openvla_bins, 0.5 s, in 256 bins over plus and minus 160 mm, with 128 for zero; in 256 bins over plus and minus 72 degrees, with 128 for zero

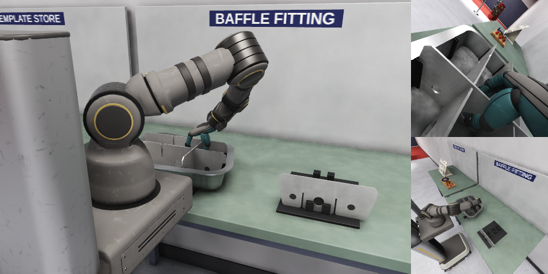R -25 55 1066, -5 95 32, -91 -18 38, 23, tips 13 21 104, 20 58 105, 5 57 105. Base. Camera 483, 0 -94 -34

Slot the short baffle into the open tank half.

140 70 98 128 135 130 74 128 128 128 128 128 128 128 128 128 128 128 128
